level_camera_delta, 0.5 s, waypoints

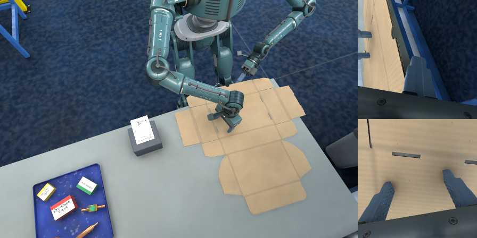R 199 861 370, 0 100 0, -56 0 83, 75. L 295 894 607, -55 50 -67, 32 86 39, 0. Base. Camera 876, -1 91 42, 100 1 0

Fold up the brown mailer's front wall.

R500510502500500500501 L500450490500506496501 B500500500
